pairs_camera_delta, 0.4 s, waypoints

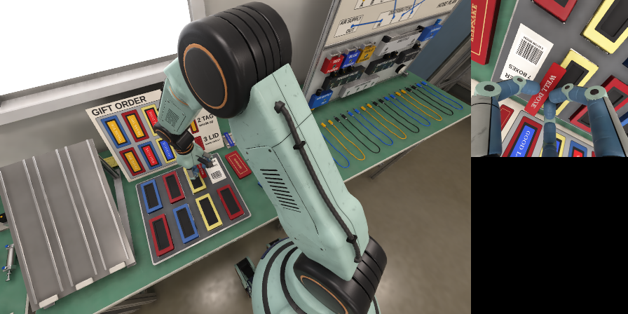R -142 51 734, 13 53 84, -88 44 -15, 15, tips 0 -23 134, 4 6 131, -13 8 130. Base. Head -28 56. Camera 1516, 0 -56 -83

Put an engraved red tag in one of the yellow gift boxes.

position x=-27 y=+23 z=+3 rotation rx=-0.2 ry=-0.2 rz=+0.1 grip=-14 thumb thumb_x=+0 thumb_y=+5 thumb_z=-3 index index_x=-1 index_y=-4 index_z=-1 middle middle_x=+0 middle_y=-1 middle_z=-1 | base forward=-1 left=+0 turn_left=+0.0 | head pan=+0.2 tilt=+0.0
